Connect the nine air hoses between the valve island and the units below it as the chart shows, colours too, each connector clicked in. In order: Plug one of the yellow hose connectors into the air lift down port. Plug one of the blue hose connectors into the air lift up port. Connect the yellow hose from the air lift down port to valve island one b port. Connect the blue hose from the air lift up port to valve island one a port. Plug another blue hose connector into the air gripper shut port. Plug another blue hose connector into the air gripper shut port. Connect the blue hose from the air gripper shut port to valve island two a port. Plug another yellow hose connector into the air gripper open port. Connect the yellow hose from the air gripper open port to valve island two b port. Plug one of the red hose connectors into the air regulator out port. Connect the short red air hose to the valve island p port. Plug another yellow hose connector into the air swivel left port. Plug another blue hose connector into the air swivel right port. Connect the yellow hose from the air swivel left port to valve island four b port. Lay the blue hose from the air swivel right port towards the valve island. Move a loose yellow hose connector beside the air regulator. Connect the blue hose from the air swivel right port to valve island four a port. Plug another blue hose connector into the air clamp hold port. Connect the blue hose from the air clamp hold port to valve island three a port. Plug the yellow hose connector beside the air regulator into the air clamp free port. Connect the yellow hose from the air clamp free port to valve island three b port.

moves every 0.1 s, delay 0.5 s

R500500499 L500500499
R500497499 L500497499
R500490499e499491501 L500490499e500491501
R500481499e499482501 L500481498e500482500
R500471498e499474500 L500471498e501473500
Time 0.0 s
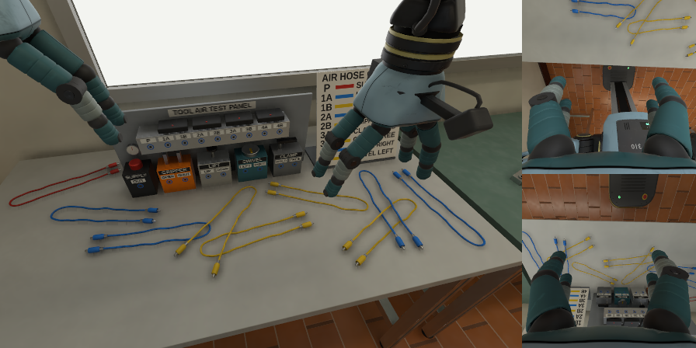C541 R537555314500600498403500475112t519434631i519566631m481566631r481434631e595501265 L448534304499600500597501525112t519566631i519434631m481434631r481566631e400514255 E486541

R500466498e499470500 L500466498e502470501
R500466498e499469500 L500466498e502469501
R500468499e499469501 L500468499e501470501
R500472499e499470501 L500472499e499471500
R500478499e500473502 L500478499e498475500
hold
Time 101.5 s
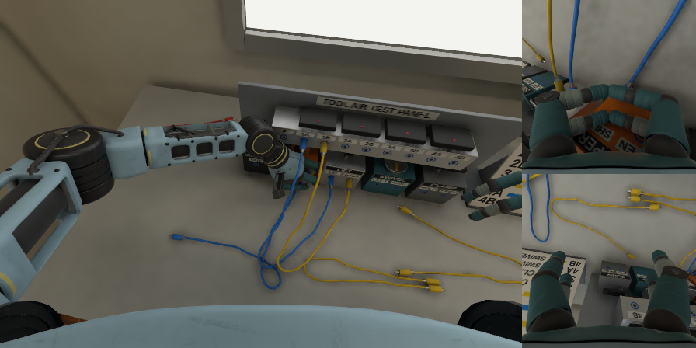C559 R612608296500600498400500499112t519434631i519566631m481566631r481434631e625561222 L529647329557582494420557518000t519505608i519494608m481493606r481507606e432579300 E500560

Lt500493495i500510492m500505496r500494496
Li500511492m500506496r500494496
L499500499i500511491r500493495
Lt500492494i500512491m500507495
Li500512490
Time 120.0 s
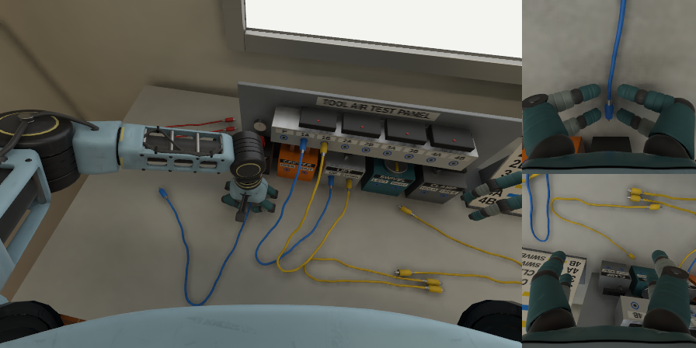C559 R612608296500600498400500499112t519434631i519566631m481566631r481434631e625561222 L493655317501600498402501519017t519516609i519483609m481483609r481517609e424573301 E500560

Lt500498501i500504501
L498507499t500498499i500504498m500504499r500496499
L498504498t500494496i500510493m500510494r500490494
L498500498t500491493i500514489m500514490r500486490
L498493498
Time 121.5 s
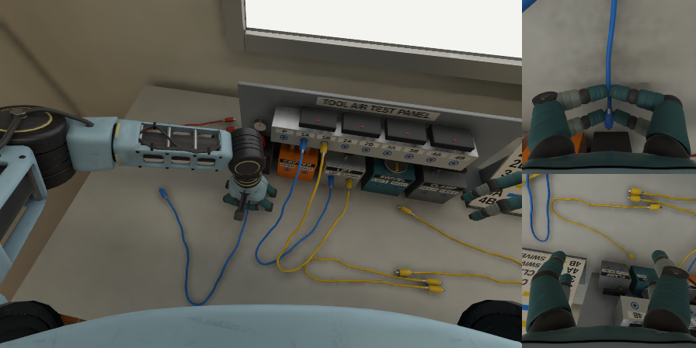C559 R612608296500600498400500499112t519434631i519566631m481566631r481434631e625561222 L493650317501600498402501520000t519507607i519492607m481488607r481512607e422570301 E500560

hold
L500496499499499495500
L500492499498499490500
L500491499498499484500
L500493499497500480500
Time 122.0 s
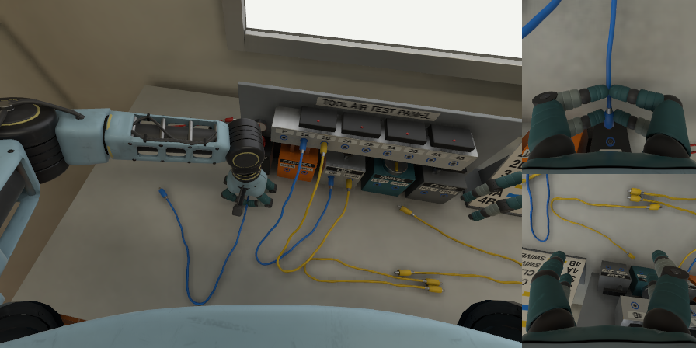C559 R612608296500600498400500499112t519434631i519566631m481566631r481434631e625561222 L492645317501600498402501520000t519507607i519492607m481488607r481512607e421568302 E500560

L500495499497500477500
L500495499497500476500t500492494
L499491499497499475500
L498485500497499475500
L498481501498499477500
L501480502498499480500
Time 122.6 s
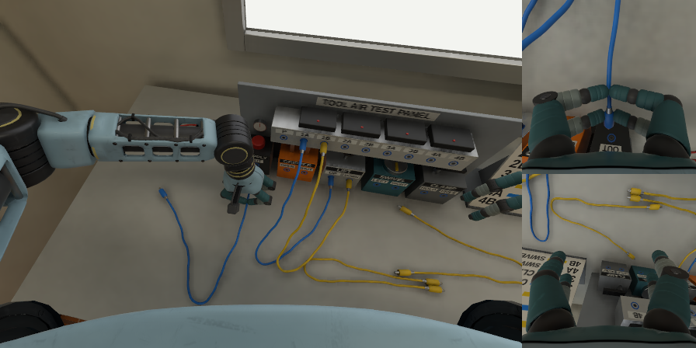C559 R612608296500600498400500499112t519434631i519566631m481566631r481434631e625561222 L493643317514599496403514519000t519507607i519492607m481488607r481512607e415568299 E500560

L511487501499499485500
L524496501499499489500e507506503
L543508499
L560518496
L570523495
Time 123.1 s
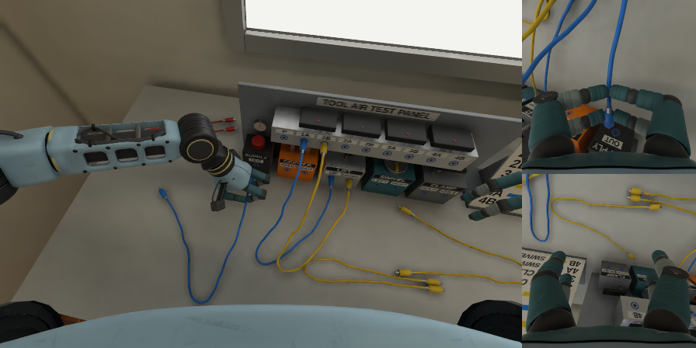C559 R612608296500600498400500499112t519434631i519566631m481566631r481434631e625561222 L494639317544590492412544518000t519507607i519493607m481489607r481512607e403571291 E500560

L570525494
L558524495501499499500
L543522497
L525515501
L513508506
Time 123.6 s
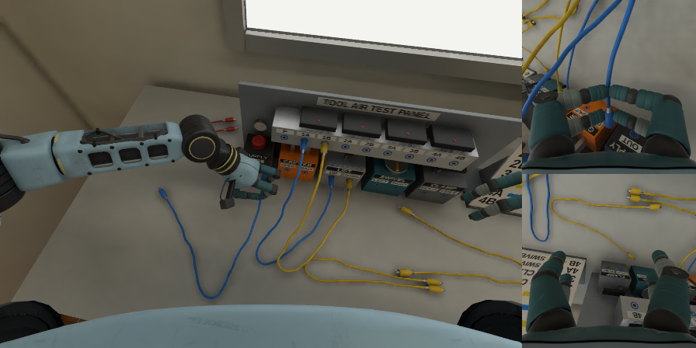C559 R612608296500600498400500499112t519434631i519566631m481566631r481434631e625561222 L505638318556582491419557516000t519507607i519493607m481489607r481512607e407574292 E500560

L505502508
L502500508e506497503
hold
hold
hold
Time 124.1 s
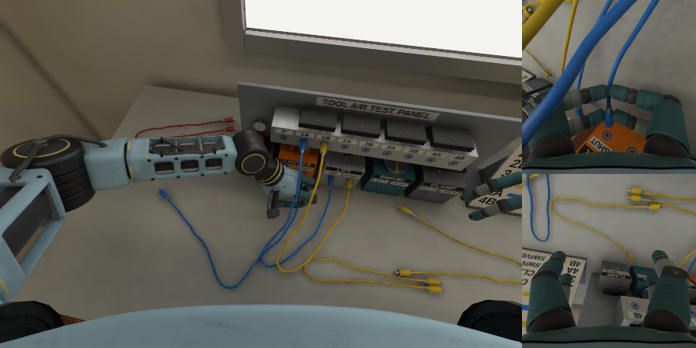C559 R612608296500600498400500499112t519434631i519566631m481566631r481434631e625561222 L526647317557582491420557516000t519507607i519493607m481489607r481512607e425581297 E500560

hold
hold
L499499504
L500498508
L500497512
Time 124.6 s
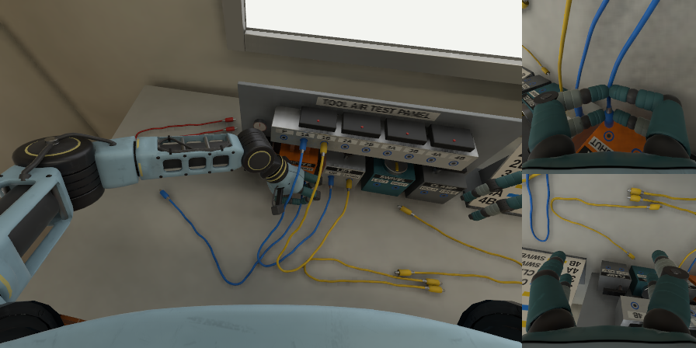C559 R612608296500600498400500499112t519434631i519566631m481566631r481434631e625561222 L527648319557582492420557516000t519507607i519493607m481489607r481512607e428581298 E500560

L501497512
L501498510
L501499508
hold
hold
hold
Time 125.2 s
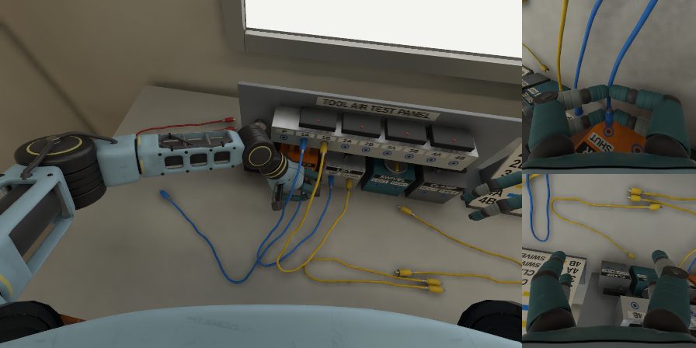C559 R612608296500600498400500499112t519434631i519566631m481566631r481434631e625561222 L528648322557582492420557516000t519507607i519493607m481489607r481512607e428581298 E500560

hold
L499499503r500487490
L500499506
L501499509
L501500511
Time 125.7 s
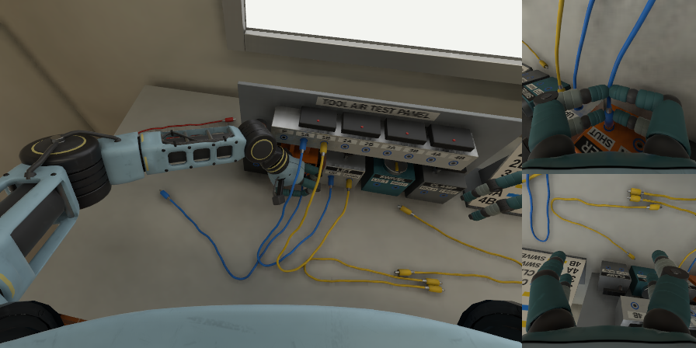C559 R612608296500600498400500499112t519434631i519566631m481566631r481434631e625561222 L528647325557582492420557516000t519507607i519493607m481489607r481512607e430581299 E500560

L501500511
L500501510
L500499507
L499497506
L498497503
L497498501
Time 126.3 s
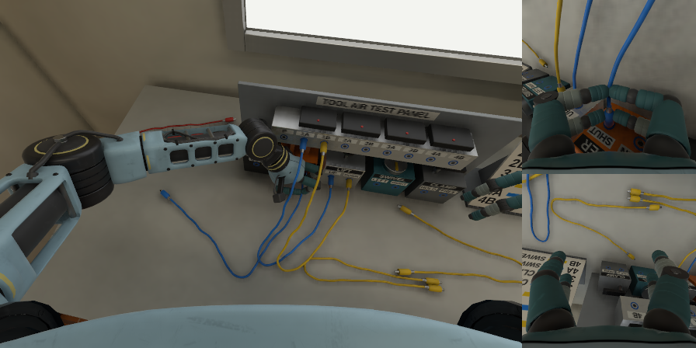C559 R612608296500600498400500499112t519434631i519566631m481566631r481434631e625561223 L528647326557582492420557516000t519507607i519493607m481489607r481512607e431581299 E500560

L497498499
L497498497
hold
Lm500513490
hold
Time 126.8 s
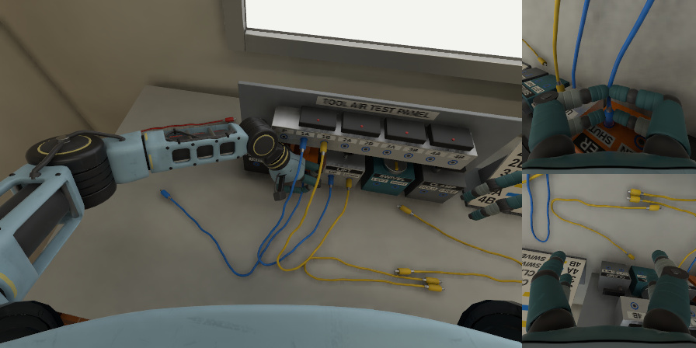C559 R612608297500600498400500499112t519434631i519566631m481566631r481434631e625561223 L529648327557582492420557516000t519507607i519493607m481489607r481512607e432581299 E500560

hold
L498499497
hold
hold
hold
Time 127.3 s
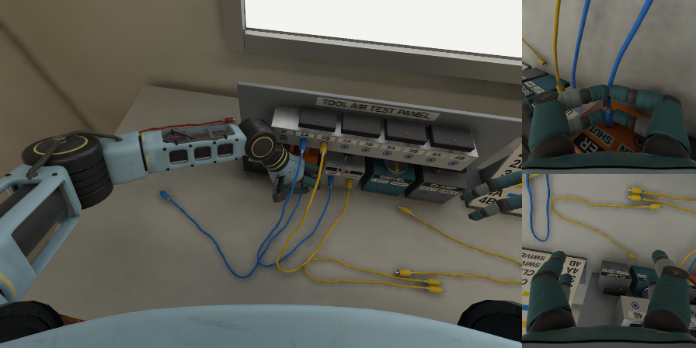C559 R612608296500600498400500499112t519434631i519566631m481566631r481434631e625561222 L528647326557582492420557516000t519507607i519493607m481488607r481512607e430581298 E500560

L497497497t500494496i500510492m500511492r500489492
L495495497t500502499i500501497m500503496r500497496
L487489497t500511501i500489501m500493500r500506500
L477483497t500511502i500485502m500490501r500510501
L459478499t500515502i500484502m500489502r500511502e462486496
L443477501t500508501i500491501m500493502r500507502e451483492
L432476502i500497501m500497501
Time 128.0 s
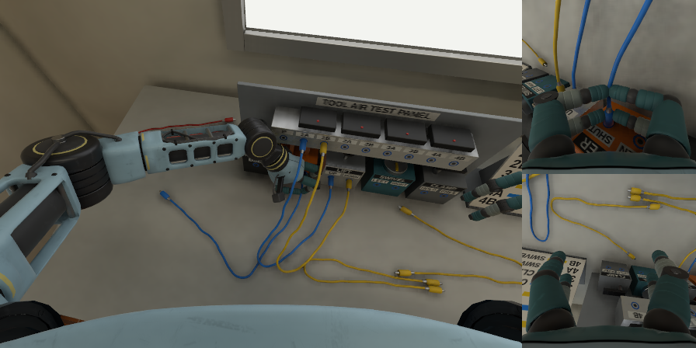C559 R612608296500600498400500499112t519434631i519566631m481566631r481434631e624561221 L528647326557582492420557516000t519507607i519493607m481488608r481512608e430581298 E500560

L428477499500499501500
L433480494500493504500t500499500
L440486488499485508500
L449493481499475512500
L454500476498467517500
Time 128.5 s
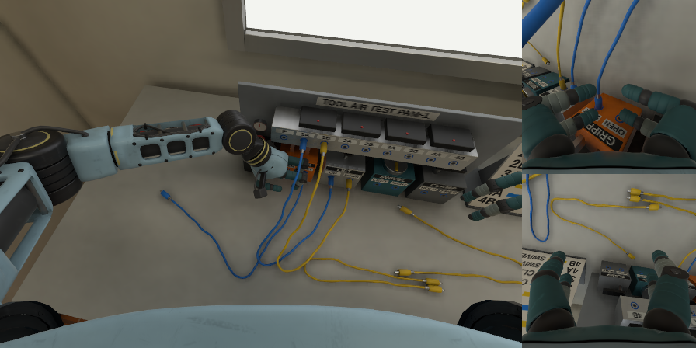C559 R612608296500600498400500499112t519434631i519566631m481566631r481434631e625561222 L516641326557582493419557516029t519522609i519478609m481478609r481522609e420578298 E500560

L456504472496462520500
L456505470494460521500
L455505470492461522500
L456503471490463522500e494495496
L461502474489468521500e499495501
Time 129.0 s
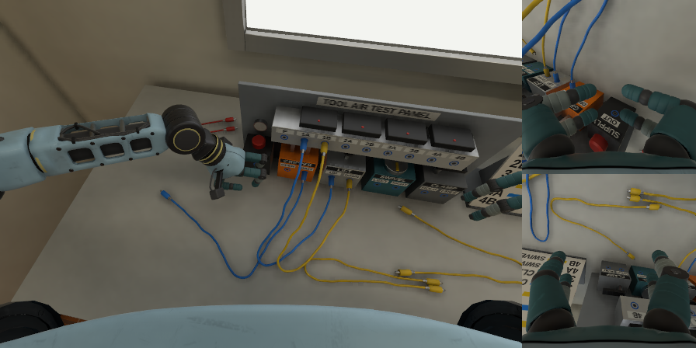C559 R612608296500600498400500499112t519434631i519566631m481566631r481434631e625561222 L492635323550586502414550502027t519522609i519478609m481478609r481522609e400571289 E500560

L467502478488473519500e504496505
L475502483489479516500
L482501488490485513500
L489501492493491509500
hold
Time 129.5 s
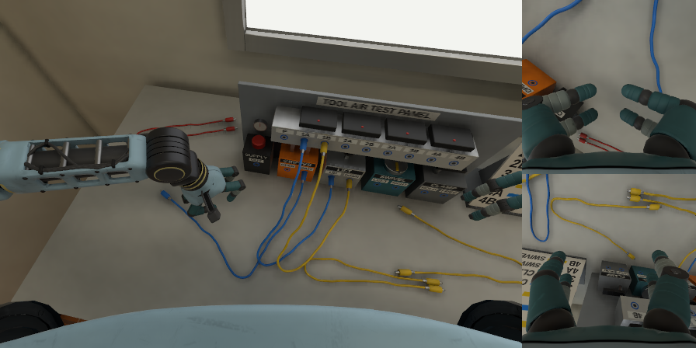C559 R612608296500600498400500499112t519434631i519566631m481566631r481434631e625561222 L475637312522597511414524454027t519522609i519478609m481478609r481522609e393568284 E500560

L497500497498498502500
hold
hold
hold
B500500499
